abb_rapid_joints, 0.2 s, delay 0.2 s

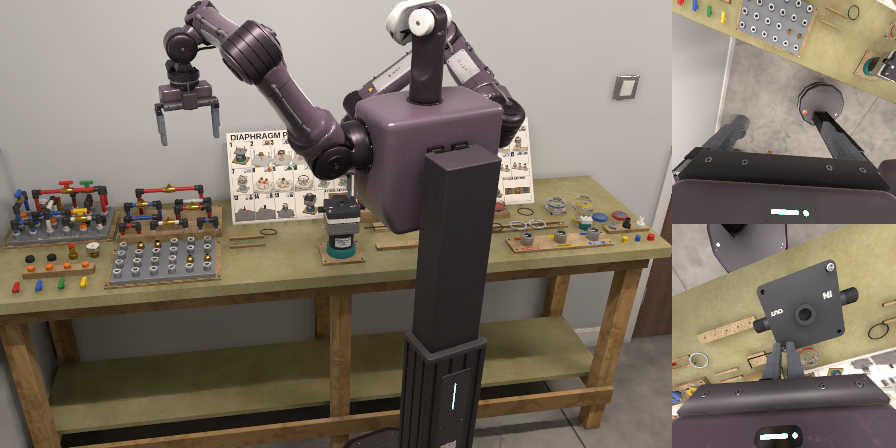R joints 118 5 -133 99 -46 21 -149, 458 -25 182, 0 0 -100, 48 88 0, 7. L joints 17 146 -11 107 -84 54 96, 314 466 497, 0 0 -100, 0 -100 0, 110. Torso joints 860. Base. Camera -1135 756 1064, 80 -36 -49, -41 -91 0
T_ROB_R: MoveAbsJ [117.9,4.6,-133.5,99.2,-46.0,21.2,-149.1], vmax, fine, tool0;
T_ROB_R: g_MoveTo 7.0;
T_ROB_L: MoveAbsJ [16.9,145.9,-11.2,107.2,-83.8,54.2,95.8], vmax, fine, tool0;
T_ROB_L: g_MoveTo 110.0;
Set_torso [860.5];
Set_base [0.0,0.0,0.0];

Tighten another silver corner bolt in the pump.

T_ROB_R: MoveAbsJ [112.2,8.7,-125.9,97.8,-55.4,17.4,-109.4], vmax, fine, tool0;
T_ROB_R: g_MoveTo 0.0;
T_ROB_L: MoveAbsJ [17.1,145.9,-11.3,107.3,-83.8,54.2,95.7], vmax, fine, tool0;
Set_base [-0.1,0.1,0.0];
